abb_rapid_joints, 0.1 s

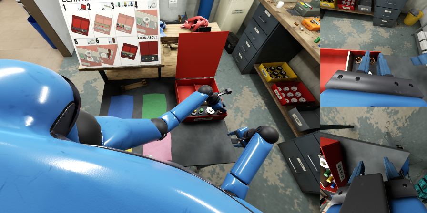R joints 12 2 108 11 -105 31, 464 -257 78, 13 16 -98, -63 -75 -21, 59. L joints -25 28 68 32 -63 132, 617 -149 114, 29 -65 -71, -92 -40 0, 24. Torso joints 716. Base. Head 26 60. Camera 90 29 825, 45 22 -87, 44 -90 0
T_ROB_R: MoveAbsJ [12.2,2.5,108.3,10.9,-105.0,31.5], vmax, fine, tool0;
T_ROB_R: g_MoveTo 58.6;
T_ROB_L: MoveAbsJ [-25.0,27.9,67.9,31.6,-62.7,132.4], vmax, fine, tool0;
T_ROB_L: g_MoveTo 24.1;
Set_torso [715.9];
Set_base [0.0,0.0,0.0];
Set_head [25.9,60.1];

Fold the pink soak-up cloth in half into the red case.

T_ROB_R: MoveAbsJ [12.0,2.2,108.6,10.6,-105.0,30.1], vmax, fine, tool0;
T_ROB_L: MoveAbsJ [-24.9,27.2,69.7,30.7,-63.8,131.4], vmax, fine, tool0;
Set_base [-0.1,0.0,0.0];
Set_head [25.7,60.2];
